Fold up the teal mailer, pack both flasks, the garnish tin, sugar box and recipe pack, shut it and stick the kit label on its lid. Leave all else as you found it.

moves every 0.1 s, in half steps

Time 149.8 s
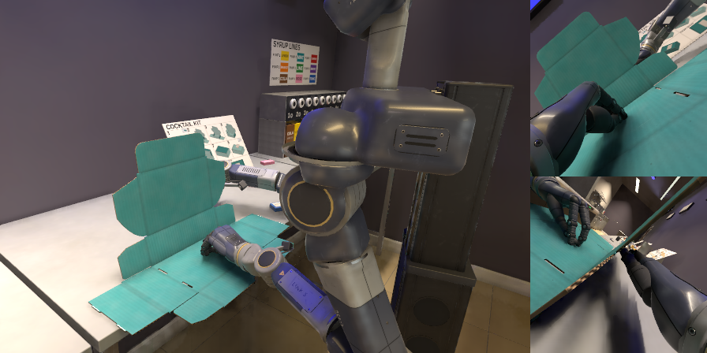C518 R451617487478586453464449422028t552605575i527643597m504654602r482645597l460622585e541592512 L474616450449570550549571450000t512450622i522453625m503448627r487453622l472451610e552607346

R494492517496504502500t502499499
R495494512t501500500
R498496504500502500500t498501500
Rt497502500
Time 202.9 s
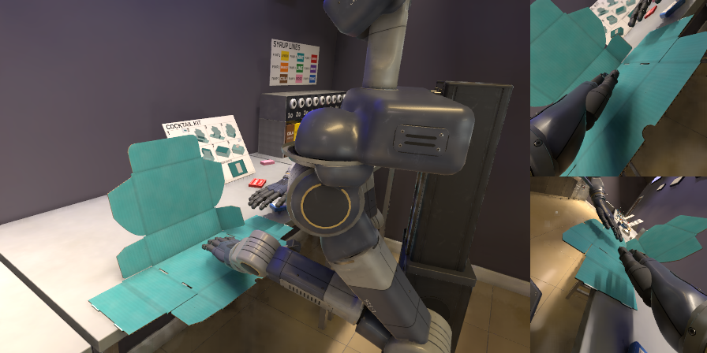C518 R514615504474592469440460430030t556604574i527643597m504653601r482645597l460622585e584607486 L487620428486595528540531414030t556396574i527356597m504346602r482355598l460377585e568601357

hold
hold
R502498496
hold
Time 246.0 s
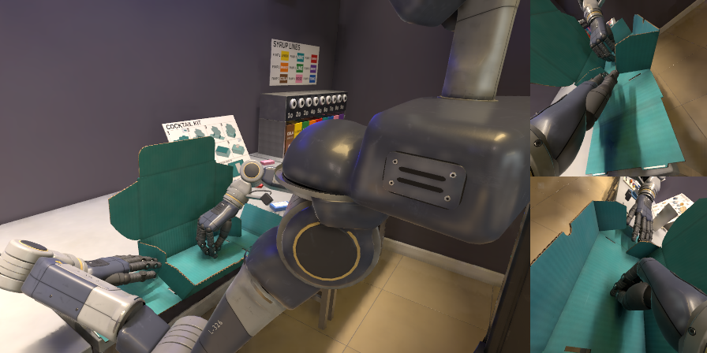C518 R473616445492599493425490435000t513550621i521547624m504549624r487551622l472553609e570581464 L432618400512597522451525417029t555396574i527356596m504347602r483355597l460377585e477599346

L530500523502502498500
L528500523m501500500
L526500523m501499500
L522498520502500500500m500499500
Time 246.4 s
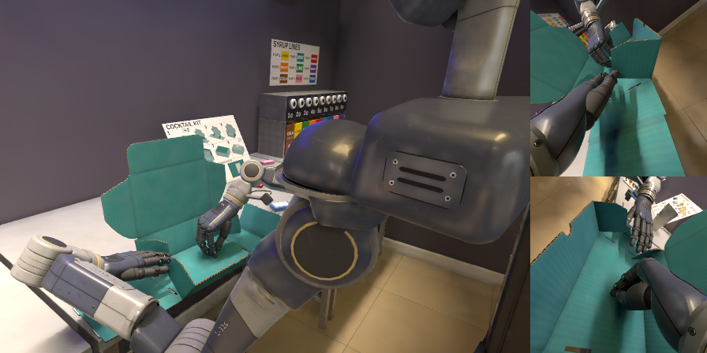C518 R473616445492599493425490435000t513550621i521547624m504549624r487551622l472553609e570581464 L437618405512597523451526417030t555396574i527356596m505346601r483355598l460377585e481602347

L517500514m499500501
L509500507
Lm499500500
Lm500499498
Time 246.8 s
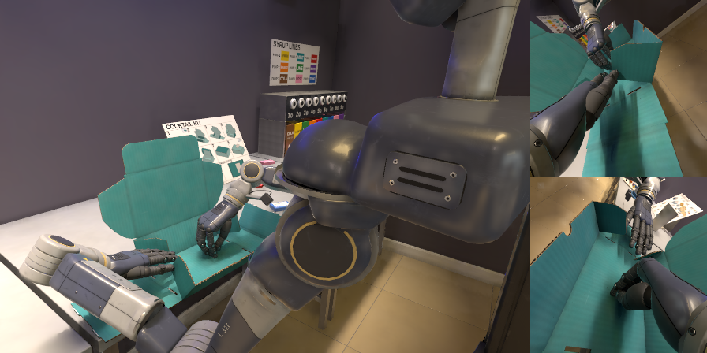C518 R473616445492599493425490435000t513550621i521547624m504549624r487551622l472553609e570581464 L439618406512596524451527417030t555396574i527356596m504346602r483355598l460377585e483603347

hold
hold
Lm500499498r499499499
Lm500499498
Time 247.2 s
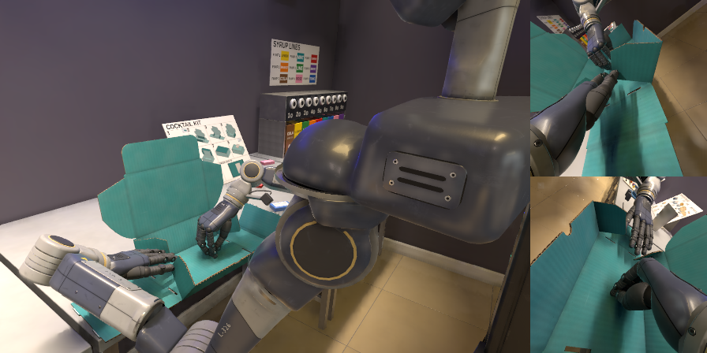C518 R473616445492599493425490435000t513550621i521547624m504549624r487551622l472553609e570581464 L439618406513596524451527417029t555396574i527356596m504349605r482355597l460377585e483603347

Lm500498497
hold
Lm500497496
hold
Lr500500501
hold
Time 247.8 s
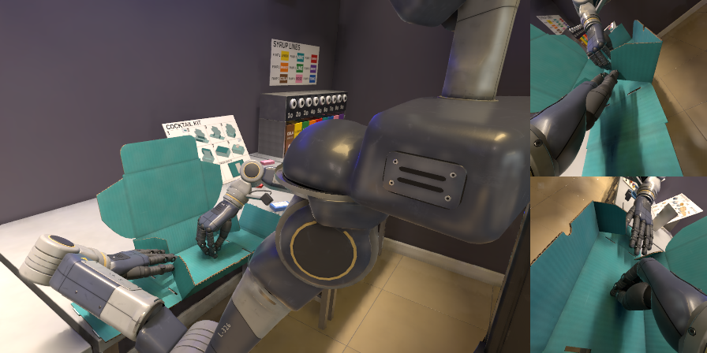C518 R473616445492599493425490435000t513550621i521547624m504549624r487551622l472553609e570581464 L439618406513596524451527417028t555396574i527356596m504349606r482355597l460377585e483603347

hold
Lr500500499
Lr500499499
hold
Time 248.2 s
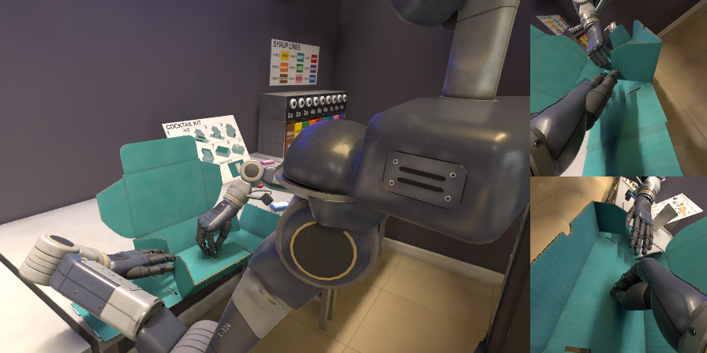C518 R473616445492599493425490435000t513550621i521547624m504549624r487551622l472553609e570581464 L439618406513596524451527417028t555396574i527356596m504349606r482354596l460377585e483603347

Lr501500500
hold
hold
hold
Lr500501500
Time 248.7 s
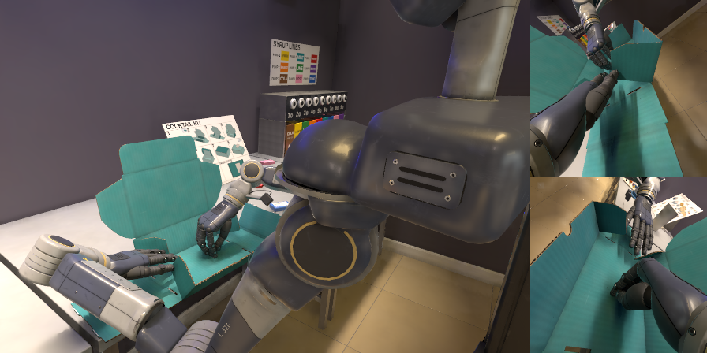C518 R473616445492599493425490435000t513550621i521547624m504549624r487551622l472553609e570581464 L439618406513596524451527417028t555396574i527356596m504349606r483355597l460377585e483603347

Lr499501500
hold
Lr499502502
hold
hold
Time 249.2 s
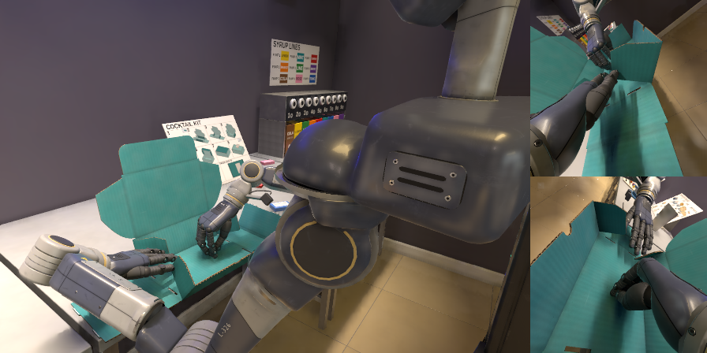C518 R473616445492599493425490435000t513550621i521547624m504549624r487551622l472553609e570581464 L439618406513596524451527417028t555396574i527356596m504349606r482357598l460377585e483603347

Lr500501502
hold
Lr499500500
Lr499498498
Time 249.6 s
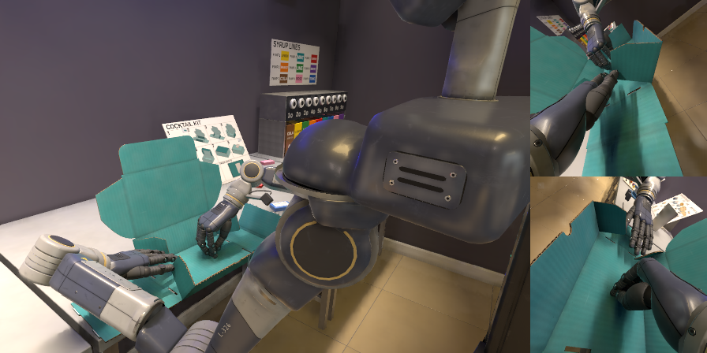C518 R473616445492599493425490435000t513550621i521547624m504549624r487551622l472553609e570581464 L439618406513596524451527417028t555396574i527356596m504349606r482357599l460377585e483603347

hold
Lr500498498
hold
Lr500499499
Lr500499499
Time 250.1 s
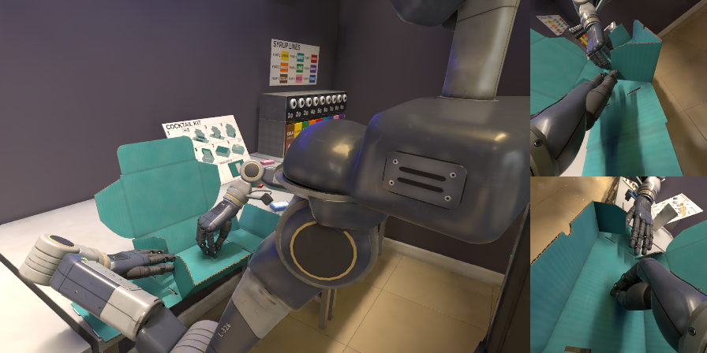C518 R473616445492599493425490435000t513550621i521547624m504549624r487551622l472553609e570581464 L439618406513596524451527417028t555396574i527356596m504349606r482355597l460377585e483603347

hold
Lr500499499
hold
Lr500500499
Lr500501500
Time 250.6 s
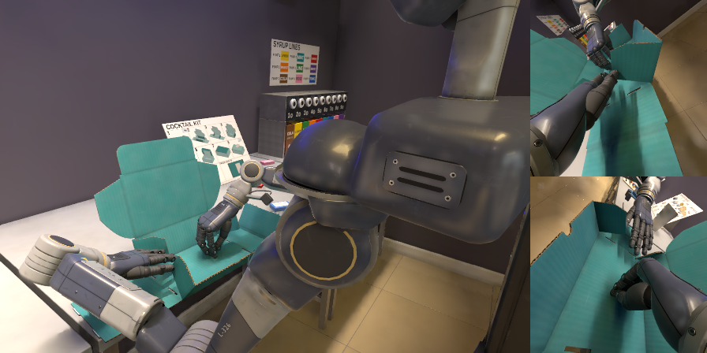C518 R473616445492599493425490435000t513550621i521547624m504549624r487551622l472553609e570581464 L439618406513596524451527417028t555396574i527356596m504349606r482354596l460377585e483603347

hold
hold
Lr500501501
hold
hold
Lr500501501
hold
Lr500501501
Lr500501501
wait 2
Lr499500501
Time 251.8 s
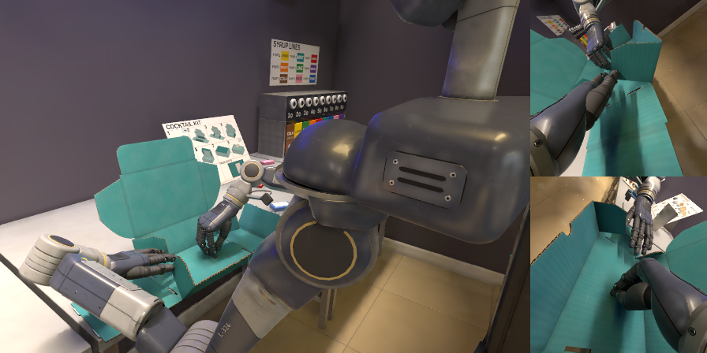C518 R473616445492599493425490435000t513550621i521547624m504549624r487551622l472553609e570581464 L439618406513596524451527417028t555396574i527356596m504349606r483356598l460377585e483603347

hold
hold
Lr500499499
hold
hold
Lr500499499
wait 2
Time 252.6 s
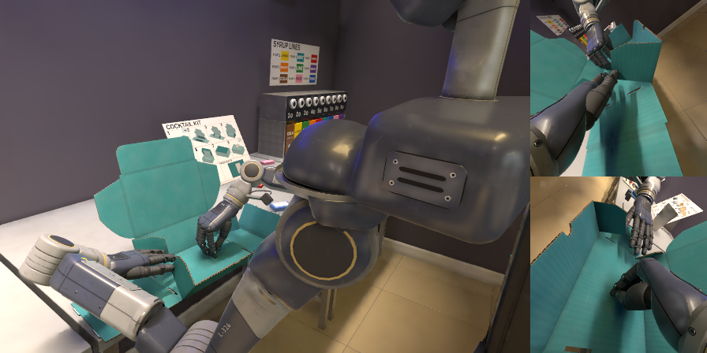C518 R473616445492599493425490435000t513550621i521547624m504549624r487551622l472553609e570581464 L439618406513596524451527417028t555396574i527356596m504349606r482355597l460377585e483603347

hold
Lr499499499
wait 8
Lr501500500
hold
hold
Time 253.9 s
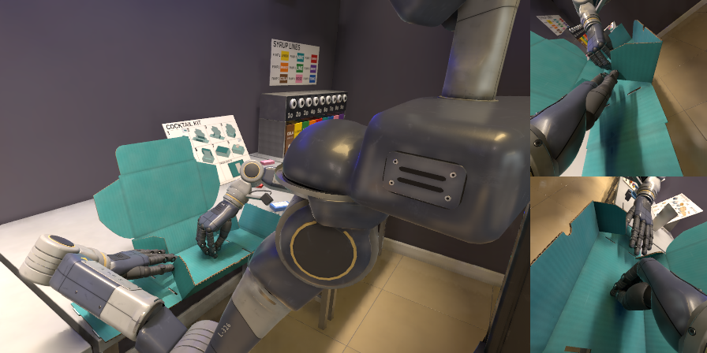C518 R473616445492599493425490435000t513550621i521547624m504549624r487551622l472553609e570581464 L439618406513596524451527417028t555396574i527356596m504349606r483354597l460377585e483603347

hold
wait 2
L489500487r499500499
L479498470500498498500
L467498448500496498500
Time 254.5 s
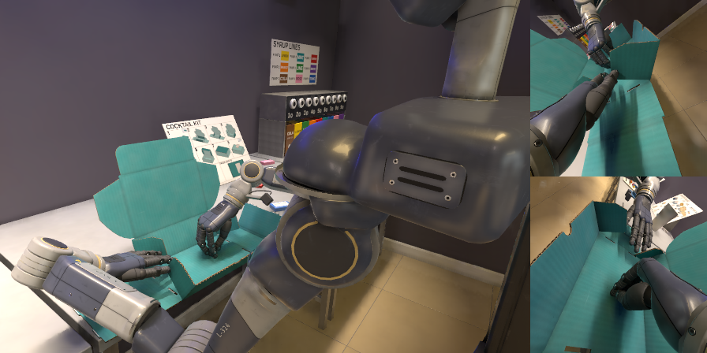C518 R473616445492599493425490435000t513550621i521547624m504549624r487551622l472553609e570581464 L437618402513596524451527417028t555396574i527356596m505349606r482354596l460377585e481602346

L459498435500494498500m500499498r500501500e476490459
L466500426502488496500m498498497r500501501e486498440
L481502419504480496500m497498497e509510437
L498504421504474496500r500500501e535522439
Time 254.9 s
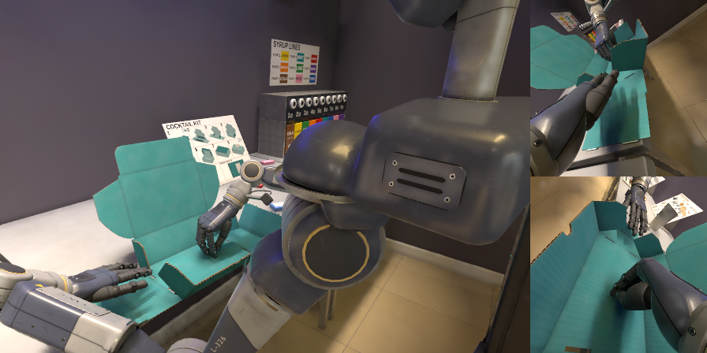C518 R473616445492599493425490435000t513550621i521547624m504549624r487551622l472553609e570581464 L430618386513595528459530414028t555396574i527356596m504350606r482355597l460377585e480602335

Ri498485492 L512506425506470497500
L521508432506468499500
L529510441506468499500
L539510454504466498500
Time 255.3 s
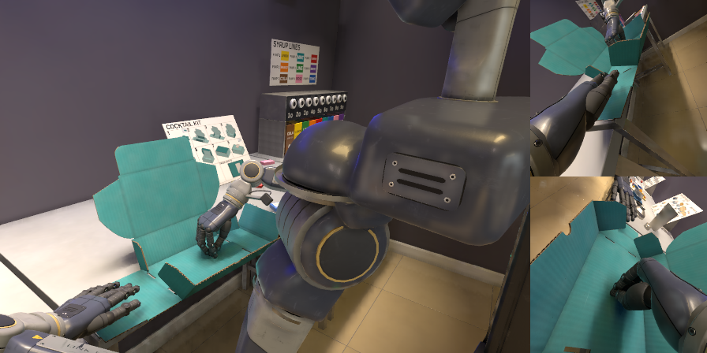C518 R473616445492599493425490435000t513550621i521546624m504549624r487551622l472553609e570581464 L434619371506594535481535408028t555396574i527356596m504350606r482355597l460377585e493609329

L550510467504466498500
L553510476504468500500
L553510476504468500500
L555510474504468500500
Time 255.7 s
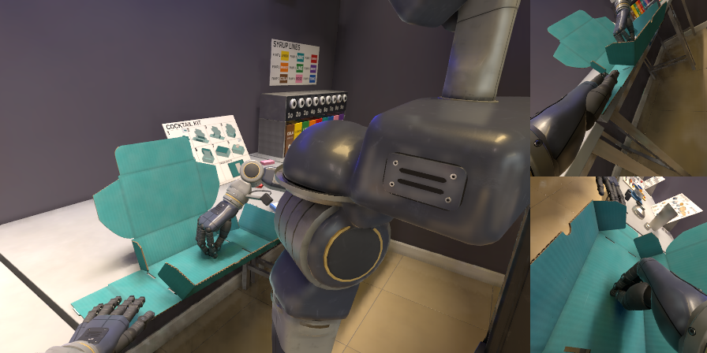C518 R473616445492599493425490435000t513550621i521546624m504549624r487551622l472553609e570581464 L443621365498592538502538408028t555396574i527356596m504350606r482355597l460377585e513614333

L555512474504468500500
L553512476504468500500
L553512478504468498500
L550512481502468498500
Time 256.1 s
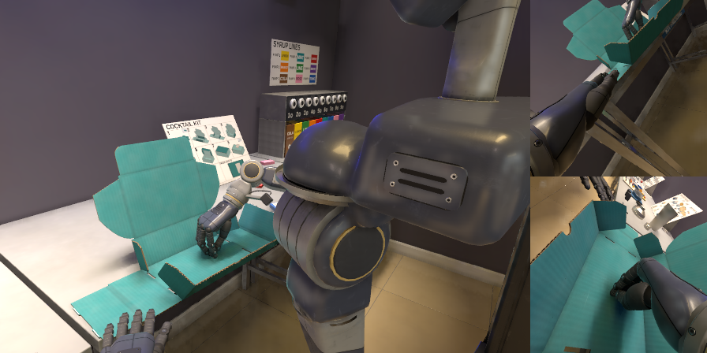C518 R473616445492599493425490435000t513550621i521547624m504549624r487551622l472553609e570581464 L457624358487591540528542414028t555396574i527356596m504350606r482355597l460377585e534613341

L546514487502468500500
L536518502502468500500
L529522515502466500500
L526522521500466502500
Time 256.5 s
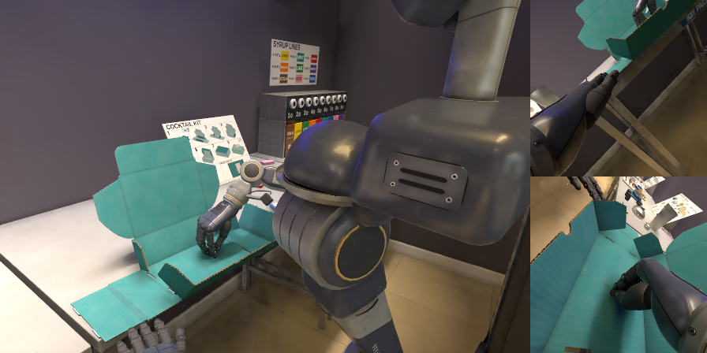C518 R473616445492599493425490435000t513550621i521547624m504549624r487551622l472553609e570581464 L465628358477590537549544424028t555396574i527356596m504350606r482355597l460377585e553606352

L526520523500468502500
L524520523502468502500
L522522522502466500500
L519526528500466500500e548420561
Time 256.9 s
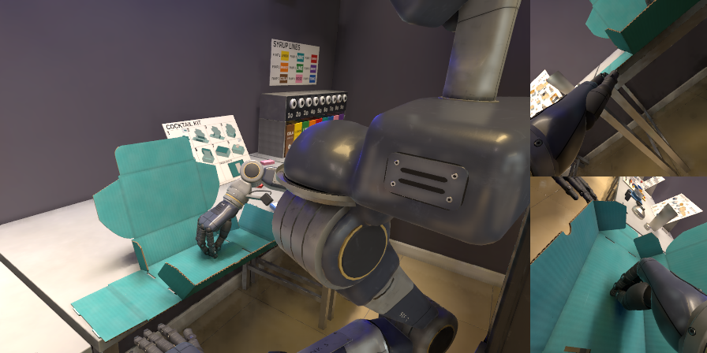C518 R473616445492599493425489435000t513550621i521547624m504549624r487551622l472553609e570581464 L470632362468590531566544439028t555396574i527356596m504350606r482355597l460377585e569591363

L516530534500468502500
Rt506525485 L513528532500474502500
L509520525500482500500
L500510520500488500500
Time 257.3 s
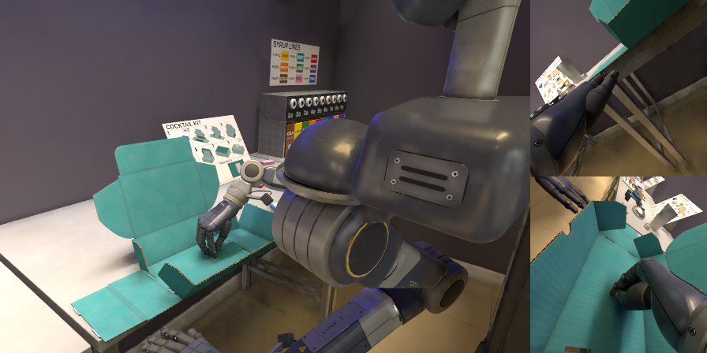C518 R473616445492599493425489435000t513550621i521547624m504549624r487551622l472553609e570581464 L473638369462589523576545453028t555396574i527356596m504350606r482355597l460377585e575577373

L492502519500492500500
L485500523500492500500
L483500530500490500500e501490508
L480500534500490500500e508494497
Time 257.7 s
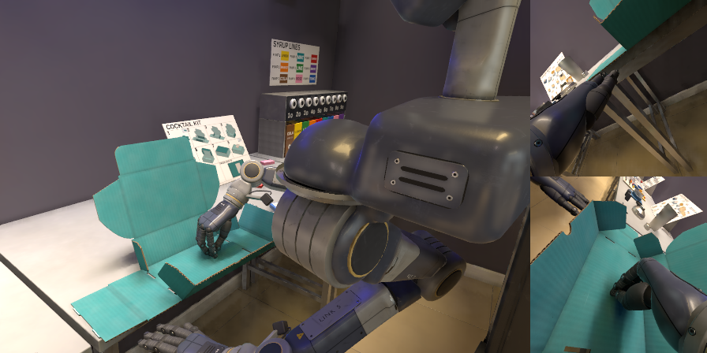C518 R473616445492599493425489435000t513550621i521547624m504549624r487551622l472553609e570581464 L471638374460589521580545459028t555396574i527356596m504350606r482355597l460377585e575575375

L480500532500490500500e509500487
L485500527500492500500e507500489
L490500519500494500500e505502492
L495500510
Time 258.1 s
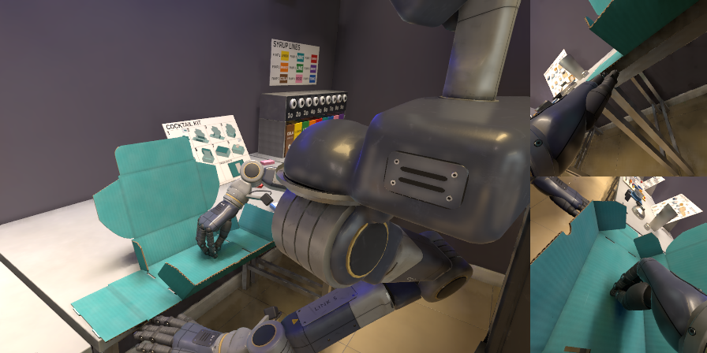C518 R473616445492599493425489435000t513550621i521547624m504549624r487551622l472553609e570581464 L467638379459590518582544464028t555396574i527356596m504350606r482355597l460377585e576575374

L498500504
hold
hold
L498494500
L498488500498500502500
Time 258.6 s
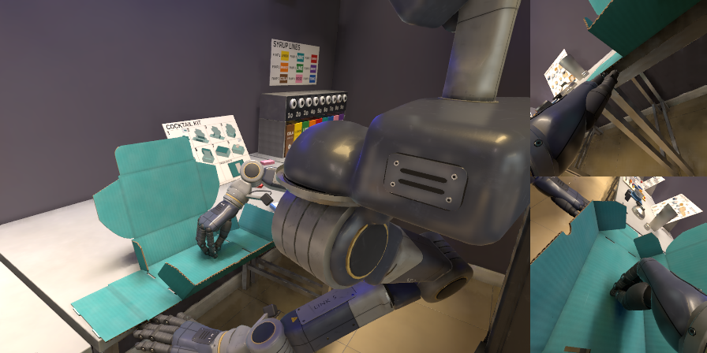C518 R473616445492599493425489435000t513550621i521547624m504549624r487551622l472553609e570581464 L467637380459590518582544464028t555396574i527356597m504350606r482355597l460377585e576574374

L496480502498502502500e505498490
L492474501500506502500i499500500e504510482
L484474498502516502500i500499499
L476476495500526500500
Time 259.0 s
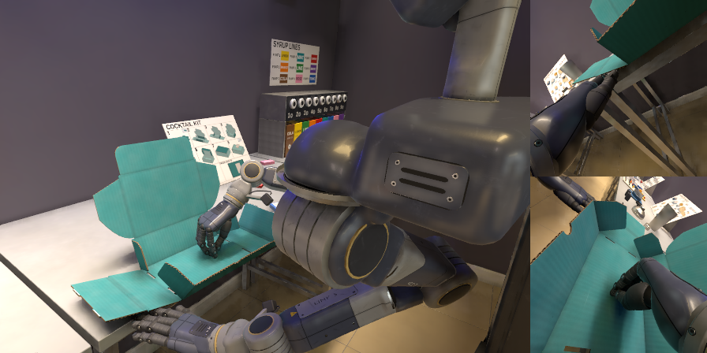C518 R473616445491599493425489435000t513550621i521547624m504549624r487551622l472553609e570581464 L465633380459589520579546459027t555396574i526359600m504350606r482355597l460377585e576577371

L475478493500530500500
L477480493500530500500
L480482496500532500500i501497496
L480482498500532498500
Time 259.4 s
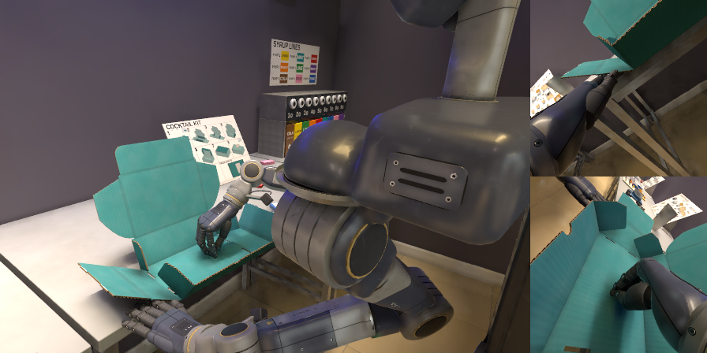C518 R473616445492599493425489435000t513550621i521547624m504549624r487551622l472553609e570581464 L460629379465589528567545442027t555396574i526358599m504350606r482355597l460377585e567591367

L480484500500532498500i501496495
L480484502502532500500
L480484502502532500500
L480484500500532500500
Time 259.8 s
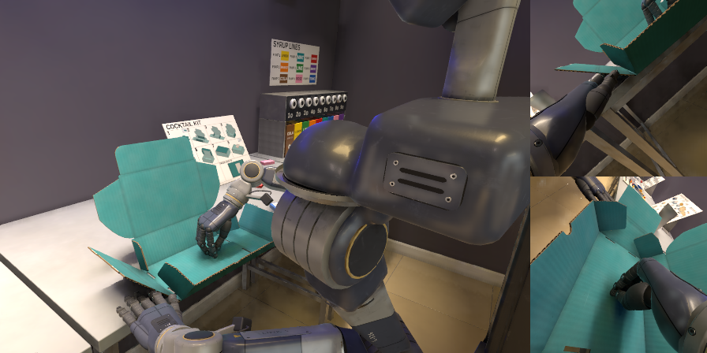C518 R473616445492599493425489435000t513550621i521547624m504549624r487551622l472553609e570581464 L456625379473589536552545427028t555396574i527356596m504350606r482355597l460377585e554604356

L482484500500534500500
L482484502500534500500
L481486508500532500500
L480488514500532500500
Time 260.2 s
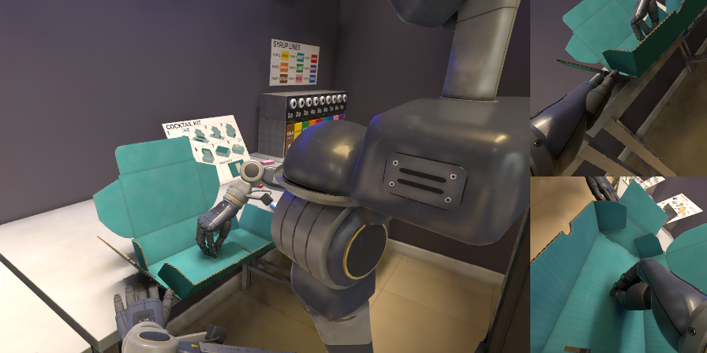C518 R473616445492599493425490435000t513550621i521547624m504549624r487551622l472553609e570581464 L452622380483590541532545416028t555396574i526356596m504350606r482355597l460377585e537613344

L482488516500532500500
L482486518498532500500i502499498
L482486520498534500500
L484488520498532500500
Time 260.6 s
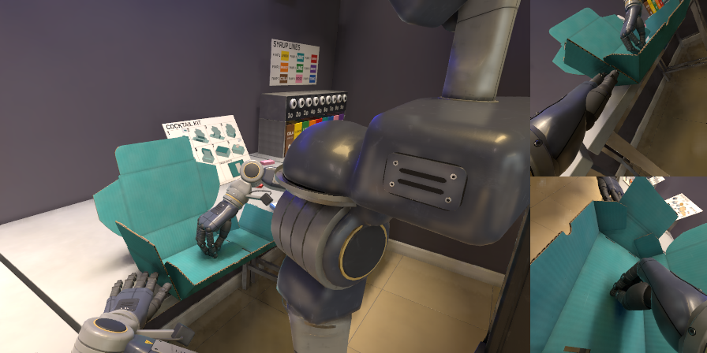C518 R473616445492599494425490435000t513550621i521546624m504549624r487551622l472553609e570581464 L447619383494590543510543411028t555396574i526357597m504350606r482355597l460377585e520615332

L489490525498530500500i502499499e432490456
L497490528496526502500
L500492522496520502500i502499500
L502494518496514500500
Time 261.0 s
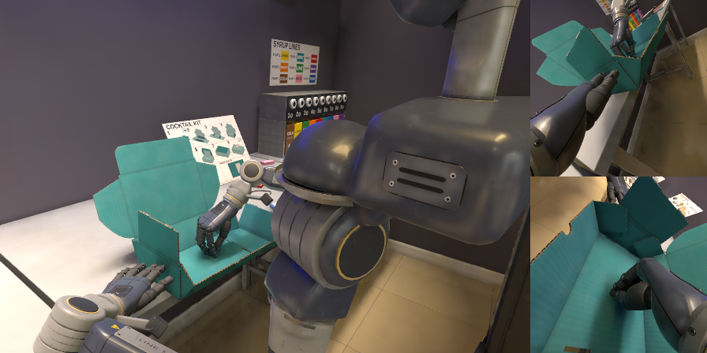C518 R473616445492599494425490435000t513550621i521546624m504549624r487551622l472553609e570581464 L446617388503591541492541409027t555396574i527358598m504350606r482355597l460377585e507612324

L501496512i502497497
L501498506500502502500i501498498
Li501499499
Li501500500
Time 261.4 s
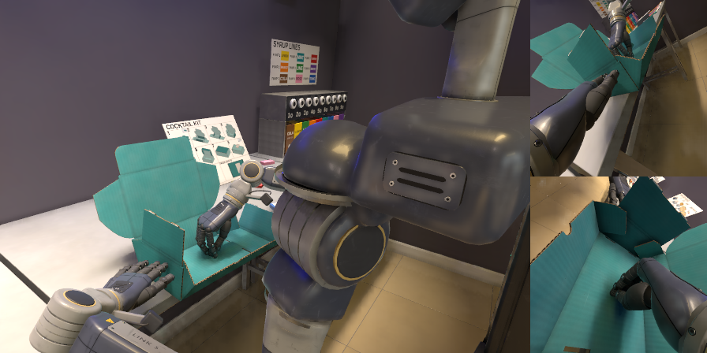C518 R473616445492599494425490435000t513550621i521546624m504549624r487551622l472553609e570581464 L446617389504591540490541409028t555396574i526357598m504350606r482355597l460377585e504612324

Li502501500
hold
Li502499498
Li503497496
hold
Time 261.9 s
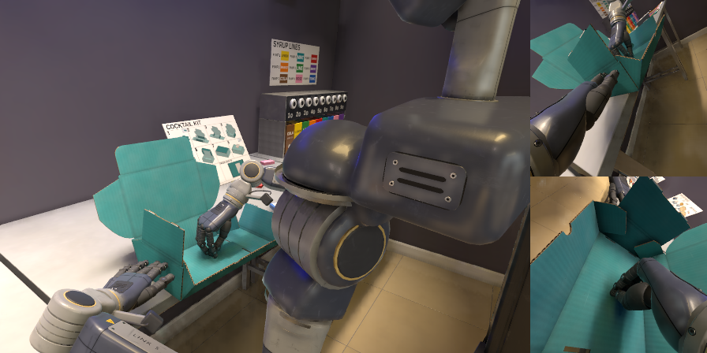C518 R473616445492599493425490435000t513550621i521546624m504549624r487551622l472553609e570581464 L446617389504591541490541409028t555396574i527356596m504350606r482355597l460377585e504612324

hold
hold
hold
hold
Li502499498
Li502499499
hold
Li502498498
Li502499499
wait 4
Li502500499
hold
